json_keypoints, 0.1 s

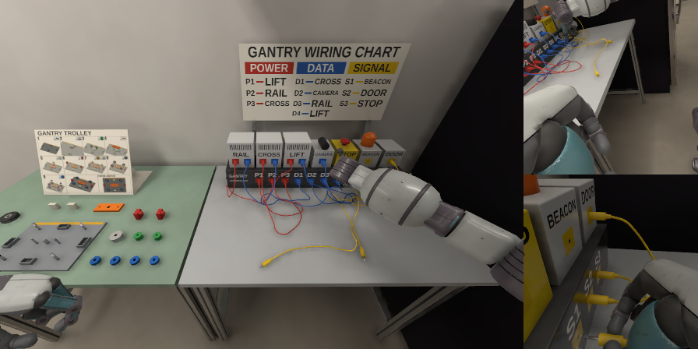R 849 -425 44, 52 -6 -85, -12 -99 -1, 0, tips 24 42 133, 28 69 135, 9 56 78. L 301 409 144, -22 -14 -97, -51 86 0, 12, tips 24 -35 133, 26 -81 136, 9 -54 93. Base. Head 0 37. Camera 205 0 603, 80 0 -60, 0 -100 0
{"right": {"points": [786.5, -418.2, 146.5, 849.9, -414.8, 44.2, 847.6, -434.9, 44.0], "thumb": [24.1, 42.1, 133.3], "index": [28.0, 69.3, 135.4], "middle": [8.6, 56.1, 78.2]}, "left": {"points": [327.8, 425.3, 259.9, 293.0, 422.6, 144.0, 309.2, 395.1, 144.2], "thumb": [24.2, -35.2, 133.5], "index": [26.0, -81.2, 135.5], "middle": [8.8, -54.0, 92.7]}, "base": [0.0, 0.0, 0.000], "head": [0.000, 0.647]}

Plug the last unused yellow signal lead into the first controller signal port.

{"right": {"points": [794.8, -416.4, 147.7, 857.8, -412.8, 45.1, 855.5, -432.8, 45.0], "thumb": [24.3, 49.3, 130.1], "index": [29.2, 61.2, 130.4], "middle": [8.6, 56.0, 77.5]}, "left": {"points": [328.0, 425.4, 259.9, 293.1, 422.7, 144.0, 309.4, 395.3, 144.1], "thumb": [24.1, -35.3, 133.5], "middle": [8.8, -54.0, 92.8]}, "base": [0.1, -0.1, 0.000], "head": [-0.003, 0.647]}
